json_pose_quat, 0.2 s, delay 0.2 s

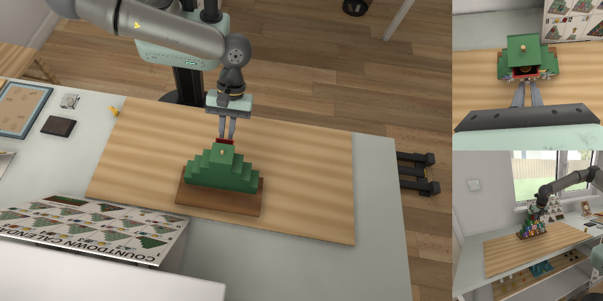R 489 310 176, 47 1 -88, 3 -100 0, 12. Base. Camera 855 366 819, -45 -7 -89, -18 98 2
{"arm": {"position": [0.489, 0.310, 0.176], "rotation": [0.004, -0.970, -0.013, -0.243], "gripper": 0.012}, "base": [0.000, 0.000, 0.000]}

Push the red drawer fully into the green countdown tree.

{"arm": {"position": [0.497, 0.310, 0.176], "gripper": 0.010}}
